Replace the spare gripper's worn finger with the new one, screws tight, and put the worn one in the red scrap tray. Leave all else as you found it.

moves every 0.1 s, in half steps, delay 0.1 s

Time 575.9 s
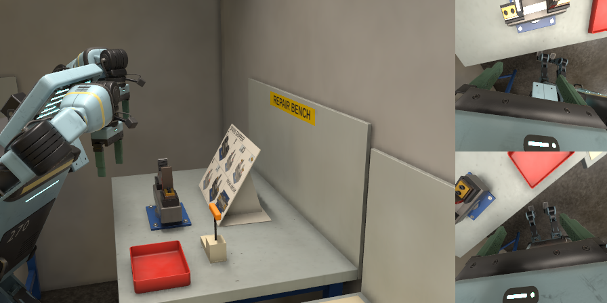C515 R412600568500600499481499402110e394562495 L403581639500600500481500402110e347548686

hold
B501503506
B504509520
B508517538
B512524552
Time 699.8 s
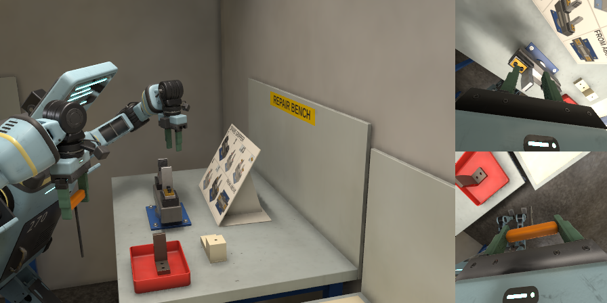C515 R408601498500600500490500401089e361580447 L447610660500600500569500428045e403590712

L500500500
hold
B500500508
B501500523
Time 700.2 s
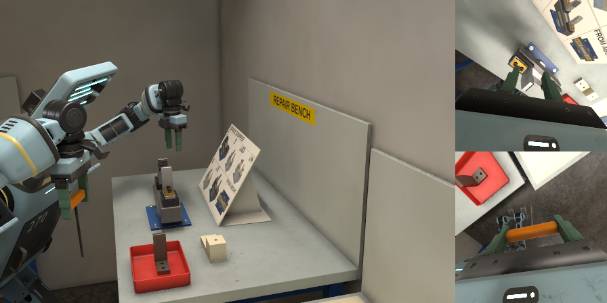C515 R408600498500600500490500400089e361580447 L447610660500600500569500427045e403590712

B501500541
B501501554
B501501560
B501500558
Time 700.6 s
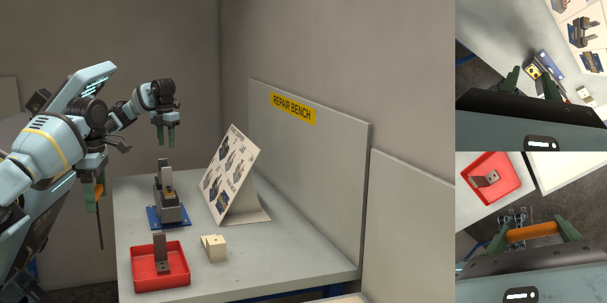C515 R419601510500600500503500400089e376580452 L437610675500600500578500437045e389590720

B501500549
B501500534
B501500516
hold
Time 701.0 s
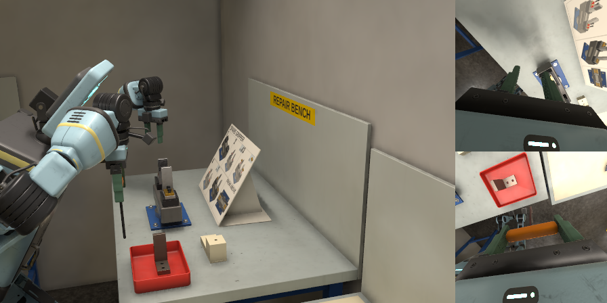C515 R428600521500600500515500401089e396580460 L425610688500600500585500447045e369591727

hold
hold
hold
hold
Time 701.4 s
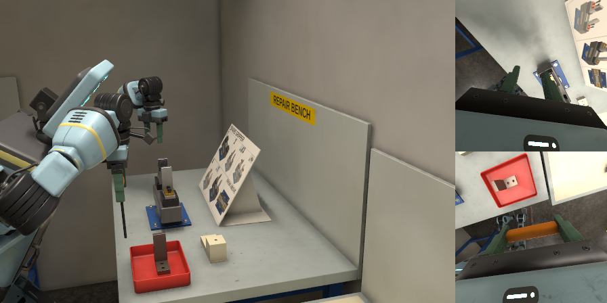C515 R429600522500600500516500401089e397580461 L425610688500600500585500448045e369590727

hold
hold
R506498528500492500500
R511496559500484500500
R516494583500478500500
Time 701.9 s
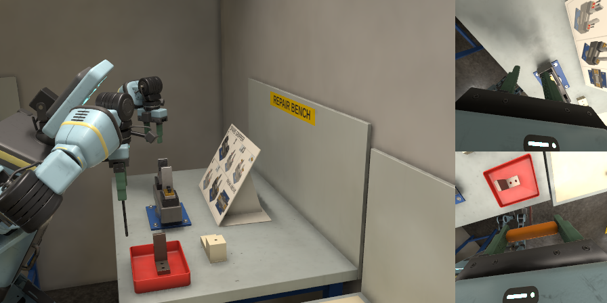C515 R429600526500600500520500402089e398580462 L425610688500600500585500448045e369590727

R517492595500474500500e552470566
R519494599500474500500e551468573
R520494601502474499500e549472579
R520494601502472499500e546478582
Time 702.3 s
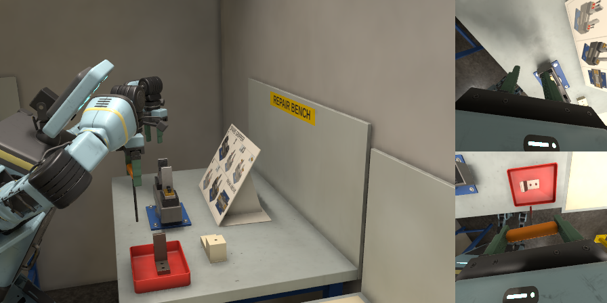C515 R433599546500600499538500407089e409573476 L425610688500600500585500448045e369590727

R519492599502472499500e542482587
R519492599500474500500e536484589
R518494597500474500500e531486592
R517494600502474499500e527490593
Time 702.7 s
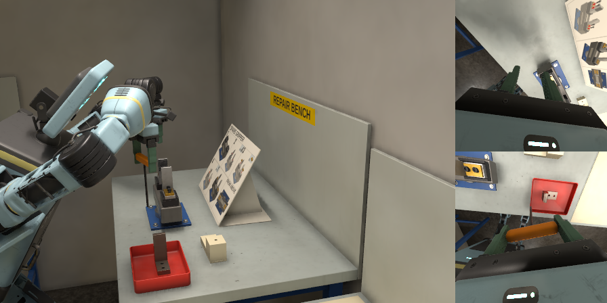C515 R437597568499600500556500417089e418569495 L425610688500600500585500448045e369591727

R519494599501474497500e522492596
R520494601501472497500e514494599
R519494599502472499500e509496601
R518494597500474500500e501500598
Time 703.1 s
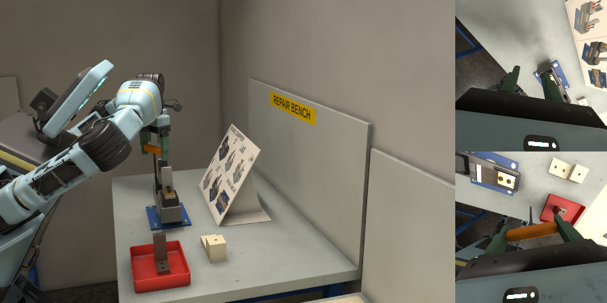C515 R441596590500600500572500431089e423567517 L425610688500600500585500448045e369590727

R518494593500476500500e494498604
R516496583502478499500
R514498569501480497500
R509510544501486497500
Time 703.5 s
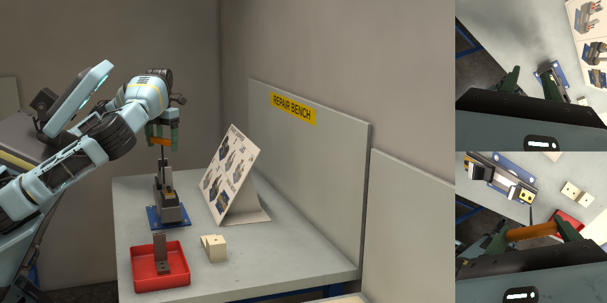C515 R444595607499600500582501443089e422567538 L425610688500600500585500448045e369590727

R505520522
R503516507
hold
R500500500
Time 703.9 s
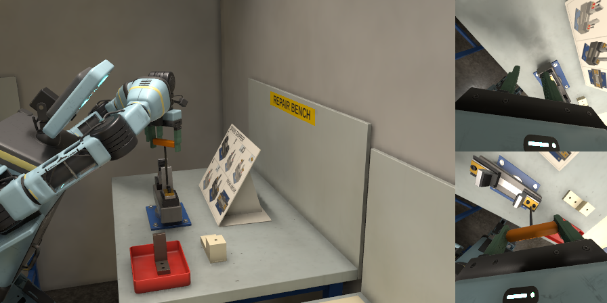C515 R445598614500600500585500448089e422569545 L425610688500600500585500448045e369591727

hold
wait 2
R501504508
R502508519
R500510520
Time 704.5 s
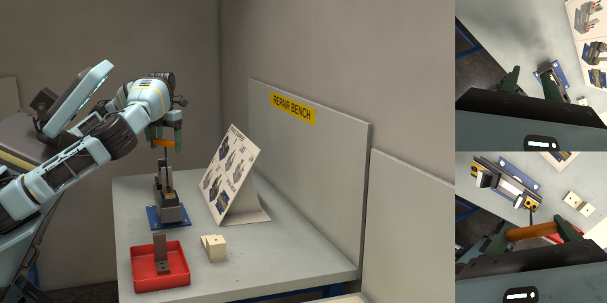C515 R446599615500600500585500448089e422569545 L425610688500600500585500448045e369591727

R500508513
R501508506
R501508502
R500508500
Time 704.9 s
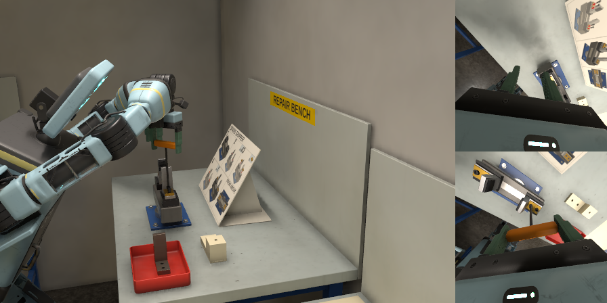C515 R446601618500600500585500448089e421570548 L425610688500600500585500448045e369591727

R502508499
R500506500
R500502500
hold
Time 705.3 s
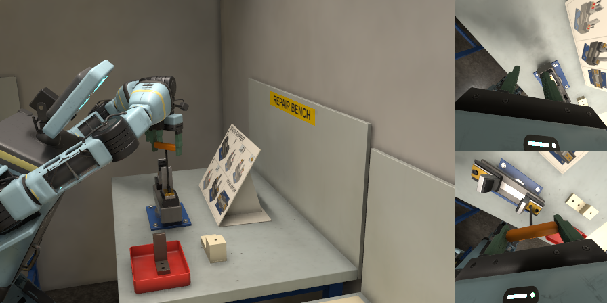C515 R446602618500600500585500448089e422571548 L425610688500600500585500448045e369591727

hold
R500500500498548501500
R499500498499598503500
R497500499499616503500e491482495
R497500499498618501500
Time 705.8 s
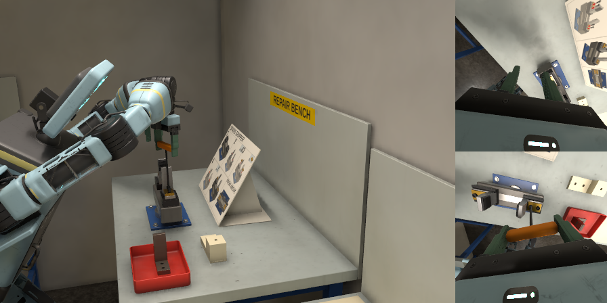C515 R446602618500600500553500415089e421570548 L425610688500600500585500448045e369591727

R496500502498620501500
R496500502499618503500
R498500501501620502500
R498500501501618502500e487478500
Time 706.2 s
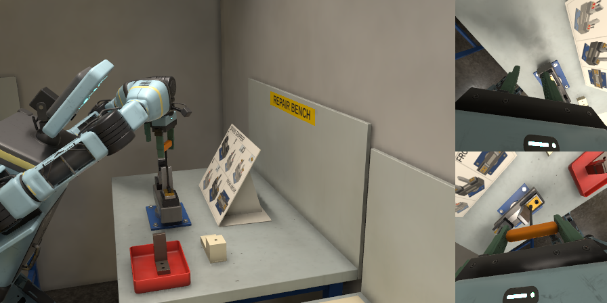C515 R445602618500600500467500406089e419567547 L425610688500600500585500448045e369590727

R499500503501618502500
R499500503500618500500
R500500504500618500500
R500500504501618502500
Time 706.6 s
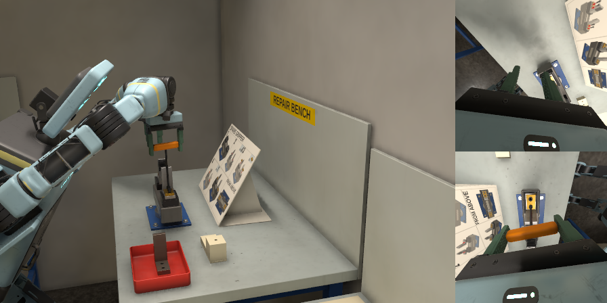C515 R445602618500600500406500466089e417562548 L425610688500600500585500448045e369590727

R501500502501618502500e482478504
R501500502500620500500
R501500502500618500500
R501500502500618500500
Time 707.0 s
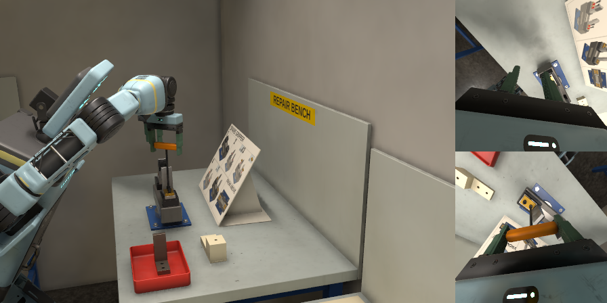C515 R445602618500600500415500553089e413558549 L425610688500600500585500448045e369590727

R501500502500612500500
R503500501500606500500
R503500501500604500500e493494503
R502500499500604500500e502502499
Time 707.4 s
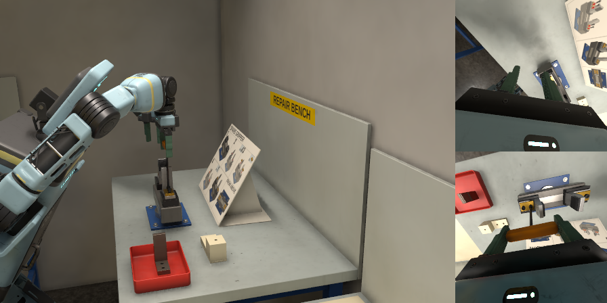C515 R446602618500600500481500598089e410555550 L425610688500600500585500448045e369590727

R502500499500604500500
R502502499501604502500e503502497
R502502499500602500500
R501502497500600500500e501498497
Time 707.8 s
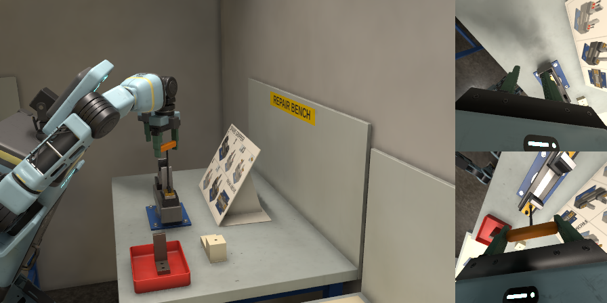C515 R446603618500600500556500583089e410555550 L425610688500600500585500448045e369590727

R501502497500598500500e506504495
R502502499500570500500
R502502499500530500500
hold
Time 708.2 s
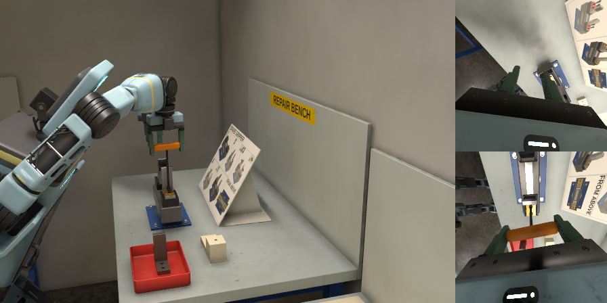C515 R446603618500600500592500540089e410556550 L425610688500600500585500448045e369591727

R500502500500500500500
hold
R500496500500494500500e508508499
R500488500500484500500e510510498
R502484499500452500500e516516497
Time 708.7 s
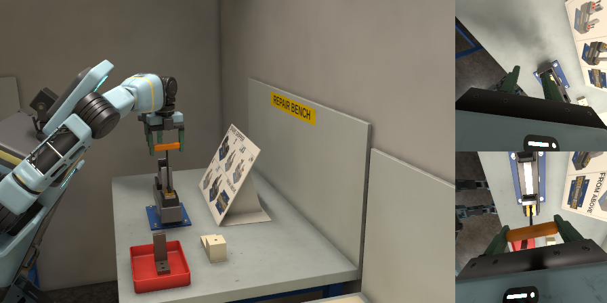C515 R446602618500600500592500538089e410556550 L425610688500600500585500448045e369591727

R502490499500412500500
R500500500500390500500
R499502503502386499500
R498500501502384499500
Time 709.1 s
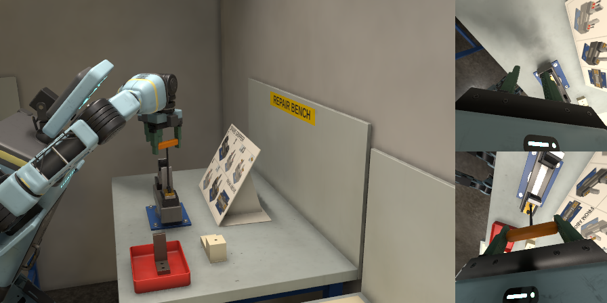C515 R446600618500600500557500582089e414560549 L425610688500600500585500448045e369590727

R498500501501382497500
R498500501499384498500
R498500501499384498500
R498500501500386500500e504508500
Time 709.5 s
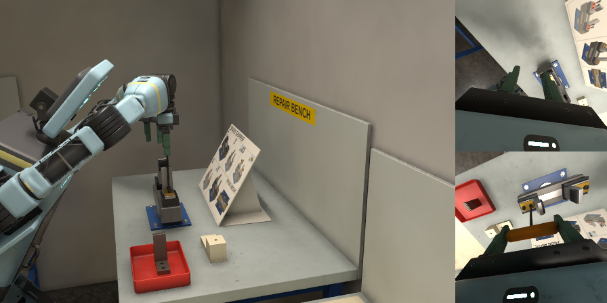C515 R446601618500600500474500597089e417564548 L425610688500600500585500448045e369590727

R500500500502394499500
R498500501502394499500
R497500499500390500500
R499500498499386498500
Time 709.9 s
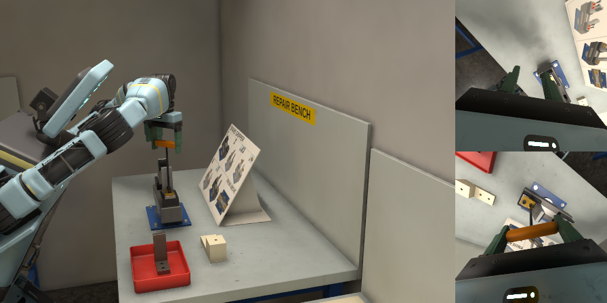C515 R445601618500600500411500546089e419566548 L425610688500600500585500448045e369590727

R500500500502384499500e506510499
R499498498500382500500
R501500497500382500500
R500500500502384499500
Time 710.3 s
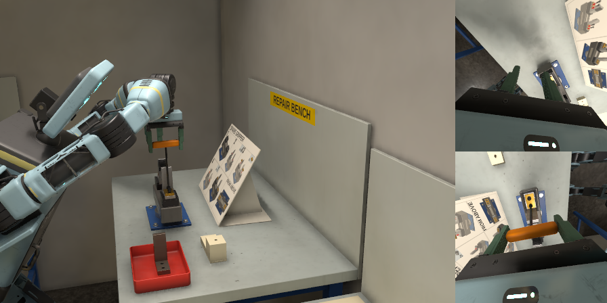C515 R445600618500600500408500462089e420569548 L425610688500600500585500448045e369591727

R500500500502384499500
R501500497499382498500
R501500497499382498500
R500500500500384500500
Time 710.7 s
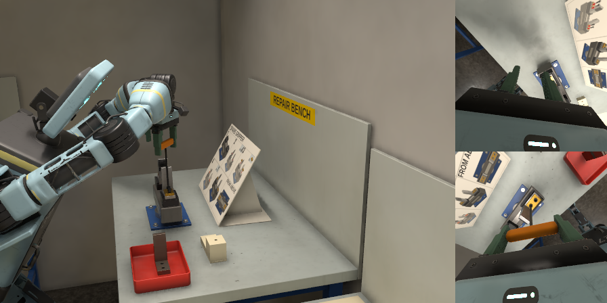C515 R445601618500600500471500404089e422572549 L425610688500600500585500448045e369591727

R502500499500384500500
R502500499502382499500
R500500500502382499500
R500502500499404498500e499502498
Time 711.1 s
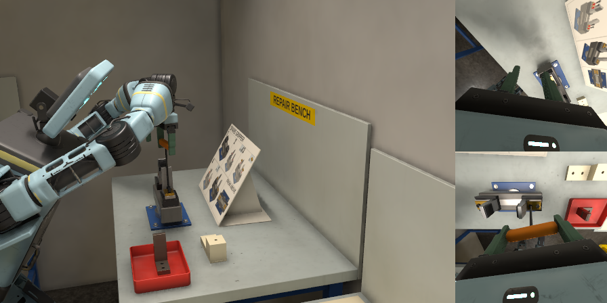C515 R446600618499600500555501417089e423575549 L425610688500600500585500448045e369591727

R501504502499452498500
R501506502500486500500e497494493
R500508500
R500506500e498492495
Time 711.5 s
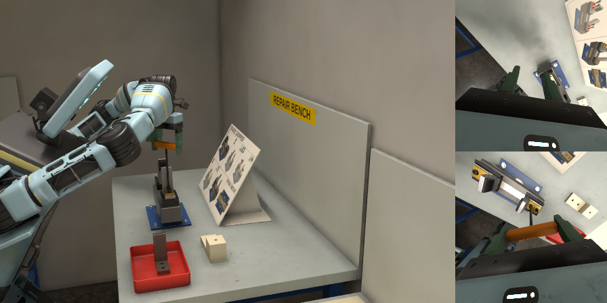C515 R446602618500600500585500448089e423575549 L425610688500600500585500448045e369590727

hold
hold
R499500498500548500500e492480493
R497500499500598500500
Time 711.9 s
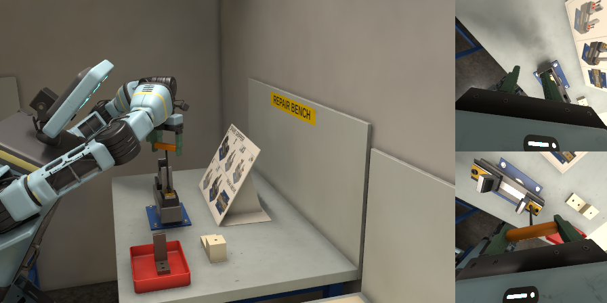C515 R446602618500600500585500448089e423574549 L425610688500600500585500448045e369590727

R497500499498616501500
R498500501498618501500e490482498
R498500501499620503500
R498500501498620501500
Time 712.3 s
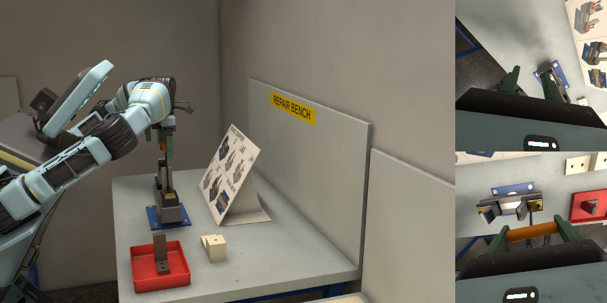C515 R445603618500600500522500403089e421569547 L425610688500600500585500448045e369590727

R498500501500618500500
R498500501500618500500
R499500503501612502500
R501500502501608502500
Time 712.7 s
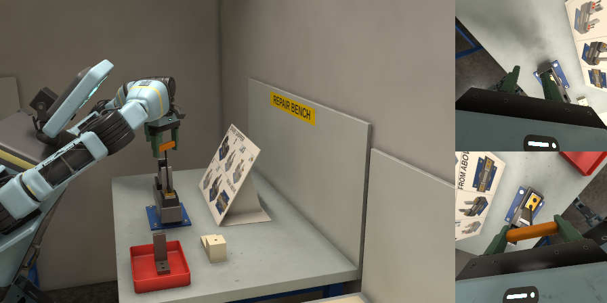C515 R445603618500600500438500421089e419566547 L425610688500600500585500448045e369590727

R499502503500608500500
R499502503500614500500
R501502502501618502500e485478505
R501502502501620502500
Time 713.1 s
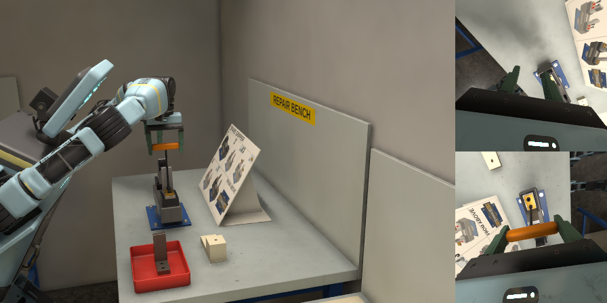C515 R445603618500600500400500492089e417563547 L425610688500600500585500448045e369590727

R502502504500618500500
R502502504498618501500
R503502501501618502500
R501502502500620500500
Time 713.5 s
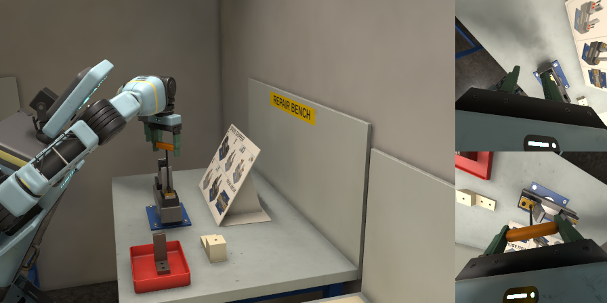C515 R446603618500600500431500573089e414559549 L425610688500600500585500448045e369590727

R501502502500614500500e479480507
R501502502500606500500
R502502499501604502500e492492501
R502502499501604502500e501500497
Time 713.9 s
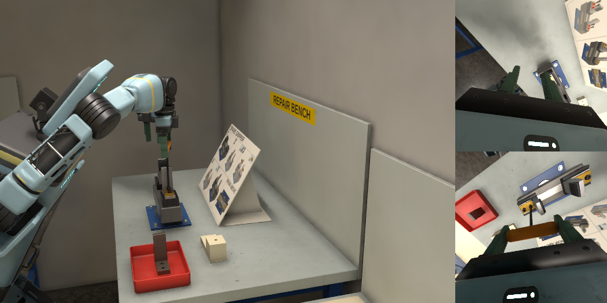C515 R446603618500600500510500600089e410555550 L425610688500600500585500448045e369590727

R502502499501602502500e501500497
R500502500500602500500e501500497
R500502500500600500500e505504496
R502502499501570502500
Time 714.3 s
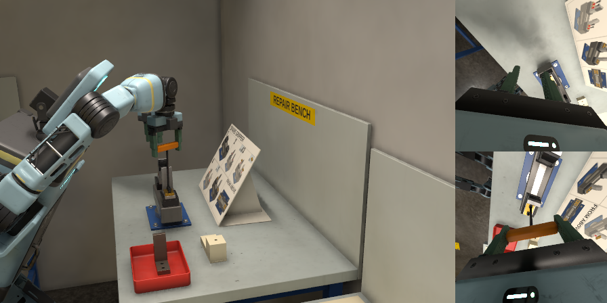C515 R446603618500600500577500564089e410555550 L425610688500600500585500448045e369591727

R502502499501530502500
hold
hold
R500494500500490500500e509506496
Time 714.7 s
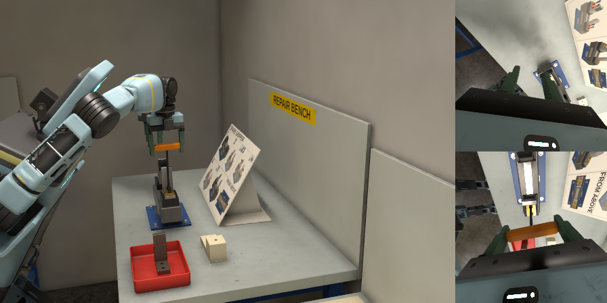C515 R446603618500600500593500537089e410555550 L425610688500600500585500448045e369591727

R500488500500476500500e513512494
R501488497503440501500e521518493
R502494499502404499500
R500498500502386499500
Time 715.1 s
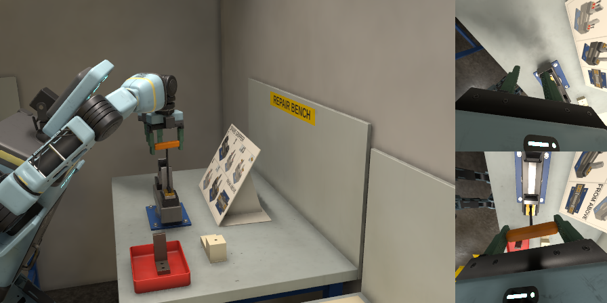C515 R446601618500600500587500549089e412558549 L425610688500600500585500448045e369591727

R498500501499384498500
R498500501499384498500
R499500503499384498500
R500500500502384499500
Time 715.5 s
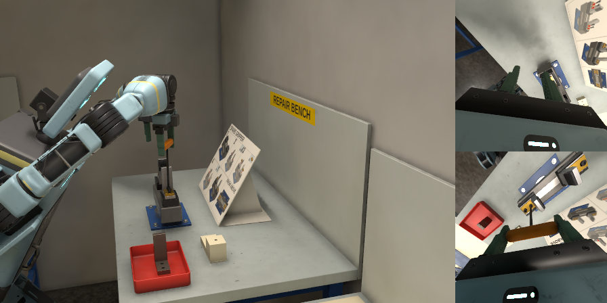C515 R446601618500600500510500599089e416562548 L425610688500600500585500448045e369591727

R498500501502384499500
R497500499499390498500e504506498
R498500501499394498500
R498500501502392499500
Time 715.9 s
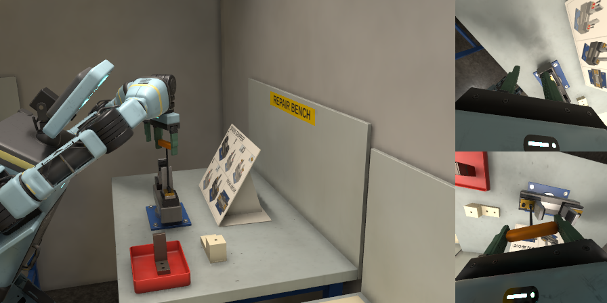C515 R445601618500600500432500573089e418565548 L425610688500600500585500448045e369591727

R500500500500388500500
R501500497500384500500
R499500498500384500500e506510499
R499500498502384499500
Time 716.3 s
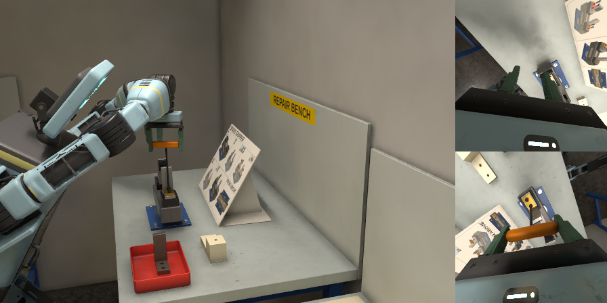C515 R445601618500600500400500498089e420569548 L425610688500600500585500448045e369591727

R499500498502382499500
R499500498500384500500
R500500500499382498500
R500500500501382497500
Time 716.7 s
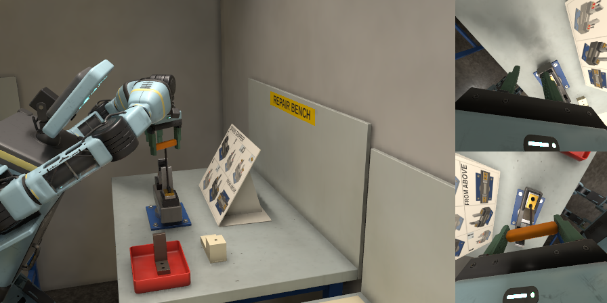C515 R445601618500600500438500422089e422571548 L425610688500600500585500448045e369590727

R501500497500382500500
R501500497500384500500
R502500499500382500500
R503500501499384498500
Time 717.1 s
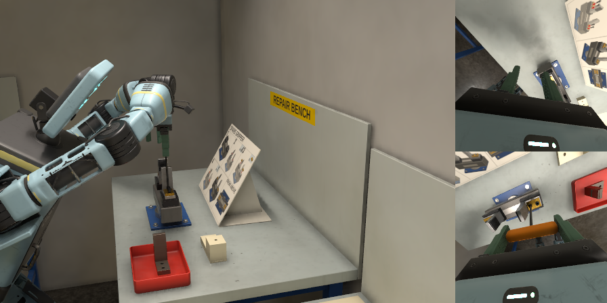C515 R445601617500600500521500402089e423574549 L425610688500600500585500448045e369590727

R501500502502384499500
R500502500502418499500e500498496
R500504500500464500500
R500506500e497492499
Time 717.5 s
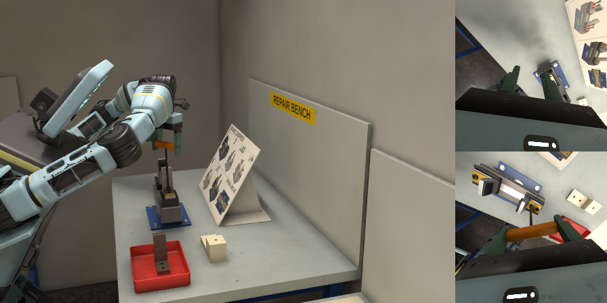C515 R446601618500600500584501445089e424576549 L425610688500600500585500448045e369590727

R500508500e498490495
R499508498
hold
hold
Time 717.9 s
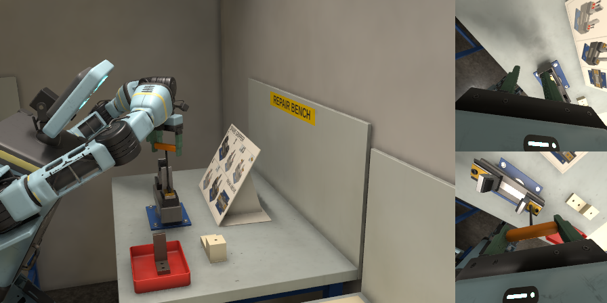C515 R446603618500600500585500448089e423574548 L425610688500600500585500448045e369590727

R498502501498550501500e490480498
R498502501498600501500
R497502499498618501500
R498502501499618503500e490484493
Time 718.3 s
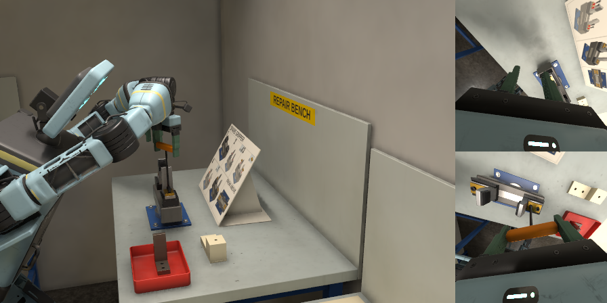C515 R446603618500600500570500428089e422571548 L425610688500600500585500448045e369590727

R498502501499620503500
R498502501498618501500
R498502501498618501500
R498502501498616501500
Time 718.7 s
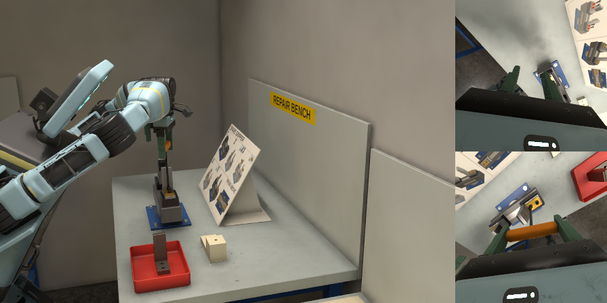C515 R445603618500600500477500403089e420568547 L425610688500600500585500448045e369590727

R499500503501610502500
R501500502501606502500
R501502502500610500500
R499502503498614501500
